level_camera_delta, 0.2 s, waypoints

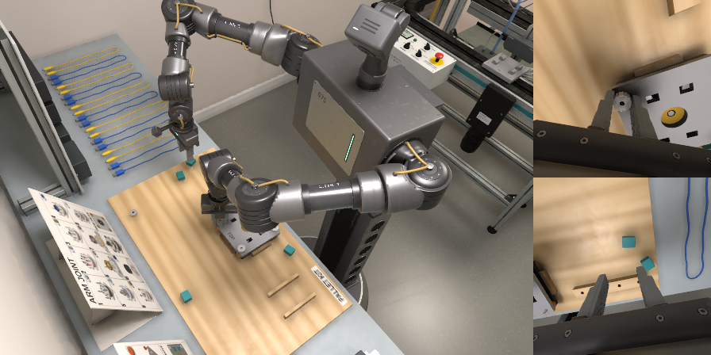R -200 1093 950, -1 100 0, -61 0 79, 42. L -73 1183 743, 0 100 0, 100 0 7, 25. Base. Camera 1250, 5 79 62, 100 -7 0

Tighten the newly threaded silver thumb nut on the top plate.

R499500500 L500500499500560500475 B500500500
